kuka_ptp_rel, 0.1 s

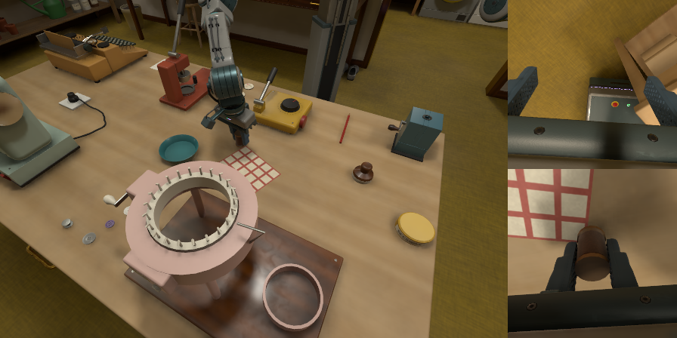R joints -4 46 81 54 -87 46, 398 -560 36, -11 14 -98, -80 -60 0, 28. L joints 44 0 63 0 -107 0, 724 239 203, 0 0 -100, 0 -100 0, 110. Torso joints 867. Camera 961 -674 551, -63 17 -76, 28 96 -1

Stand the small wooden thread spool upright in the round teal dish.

R: PTP_REL {A1 -0.21, A2 1.01, A3 0.30, A4 1.01, A5 -0.05, A6 0.17}
R: GRIP(0.2)
L: PTP_REL {A1 0.02, A2 0.00, A3 -0.05, A4 0.00, A5 0.02, A6 0.00}
